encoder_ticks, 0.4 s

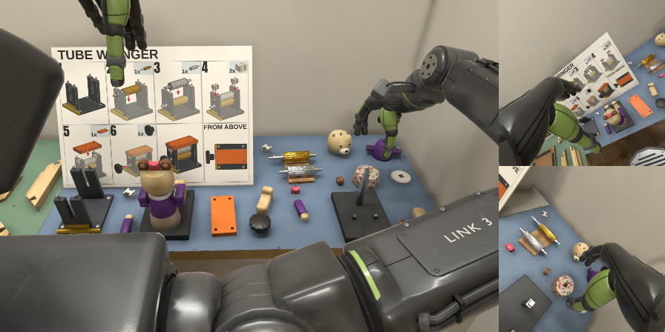R joints -30 109 25 83 119 -51 -20, 501 -484 119, -1 0 -100, 96 29 -1, 72, tips 15 5 125, 24 93 126, 6 90 125, -10 40 66, -21 39 59. L joints 137 7 -78 89 100 -103 85, 356 -64 361, 0 0 -100, -100 0 0, 96, tips 15 12 123, 21 -106 124, 4 -106 125, -13 -107 122, -28 -104 102. Torso joints 284. Camera -109 -205 546, 78 -3 -62, -4 -100 0
1707,3292,2335,2996,3400,1469,1826,72,15,5,125,24,93,126,6,90,125,-10,40,66,-21,39,59,3601,2123,1159,3066,3181,877,3015,96,15,12,123,21,-106,124,4,-106,125,-13,-107,122,-28,-104,102,284

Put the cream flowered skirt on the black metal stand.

1546,3295,2402,2929,3515,1510,1627,72,15,4,125,24,90,125,6,91,125,-10,40,66,-21,39,60,3601,2124,1159,3066,3181,877,3014,96,15,12,123,21,-106,124,4,-106,125,-13,-107,122,-28,-104,102,284
